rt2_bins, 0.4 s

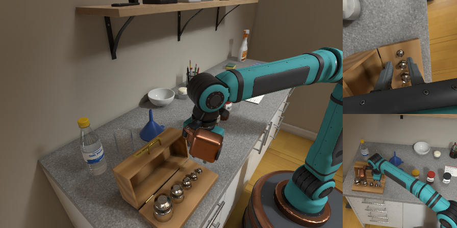R 420 533 96, 1 0 -100, -100 0 -1, 31. Camera 212 925 530, 54 -65 -53, -78 -63 -1

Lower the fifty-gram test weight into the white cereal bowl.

0 128 129 102 128 129 127 184
